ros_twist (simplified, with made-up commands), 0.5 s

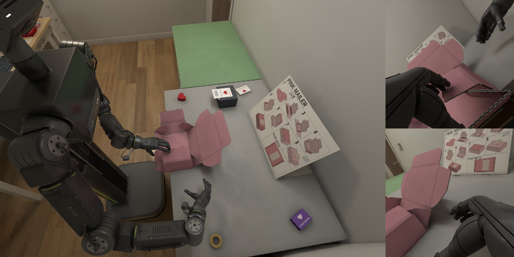R 468 -251 73, -32 77 -55, 93 36 -4, 80, tips 13 -7 104, 18 86 105, 3 85 105, -11 86 102, -23 85 87. L 320 -64 72, 39 -6 -92, -92 7 -39, 80, tips 12 7 104, 17 -85 105, 3 -86 105, -11 -86 102, -23 -85 87. Base. Camera 443 -480 867, 6 56 -83, 99 -14 -3

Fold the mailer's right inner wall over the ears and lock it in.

right_twist: {linear: {x: 0.061, y: 0.112, z: -0.048}, angular: {x: 0.19, y: 0.08, z: 0.17}}
right_gripper: {position: 0.080}
right_thumb: {thumb_x: 0.000, thumb_y: -0.002, thumb_z: 0.000}
right_index: {index_x: 0.000, index_y: 0.002, index_z: 0.000}
right_middle: {middle_x: 0.000, middle_y: 0.004, middle_z: 0.000}
right_ring: {ring_x: 0.000, ring_y: 0.003, ring_z: -0.001}
right_little: {little_x: 0.000, little_y: 0.003, little_z: 0.000}
left_twist: {linear: {x: 0.001, y: 0.001, z: 0.000}, angular: {x: 0.00, y: 0.00, z: 0.00}}
left_gripper: {position: 0.079}
left_thumb: {thumb_x: 0.000, thumb_y: 0.000, thumb_z: 0.000}
left_index: {index_x: 0.000, index_y: 0.000, index_z: 0.000}
left_middle: {middle_x: 0.000, middle_y: 0.000, middle_z: 0.000}
left_ring: {ring_x: 0.000, ring_y: 0.000, ring_z: 0.000}
left_little: {little_x: 0.000, little_y: 0.000, little_z: 0.000}
cmd_vel: {linear: {x: 0.000, y: 0.000}, angular: {z: 0.000}}
